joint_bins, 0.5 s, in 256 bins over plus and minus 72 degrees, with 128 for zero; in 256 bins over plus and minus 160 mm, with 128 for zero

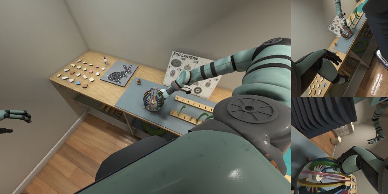R joints 62 86 -103 112 -35 32 36, 341 -281 174, 37 17 -91, -29 95 6, 1, tips 12 32 105, 17 46 106, 3 47 105. L joints 19 85 -15 103 141 -83 -30, 383 366 334, 0 -2 -100, -34 94 -2, 46, tips 12 -10 104, 18 -69 106, 3 -69 106. Torso joints 448. Base. Head -25 55. Camera 58 -30 709, 52 -24 -82, -42 -91 0

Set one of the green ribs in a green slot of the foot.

127 126 129 126 130 127 130 2 128 128 128 128 128 128 128 128 128 128 128 128 128 128 128 128 147 128 128 128 128 128 128 128 128 128 128 128 128 128 128 128
